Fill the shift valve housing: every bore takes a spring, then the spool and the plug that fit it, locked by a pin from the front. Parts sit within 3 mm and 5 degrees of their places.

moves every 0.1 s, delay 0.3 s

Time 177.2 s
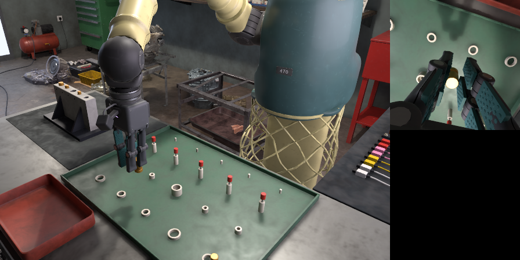C529 R464602402500600499426500568018e482490509

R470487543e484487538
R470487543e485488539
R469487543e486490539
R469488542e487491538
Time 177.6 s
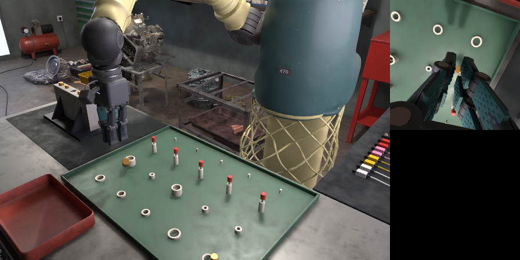C529 R451597421500600499426500568010e474483525

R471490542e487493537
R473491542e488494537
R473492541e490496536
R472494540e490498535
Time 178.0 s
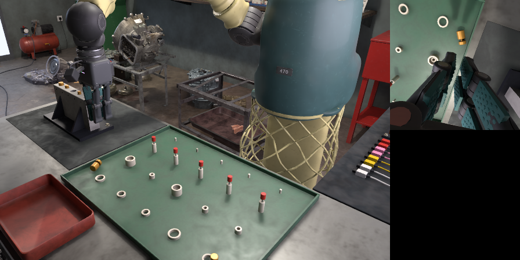C529 R437592439500600499426501568010e467479542

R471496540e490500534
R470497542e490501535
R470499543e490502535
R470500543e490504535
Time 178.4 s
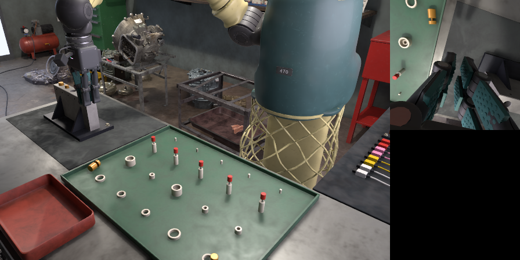C529 R425588458500600500426500568010e462477559

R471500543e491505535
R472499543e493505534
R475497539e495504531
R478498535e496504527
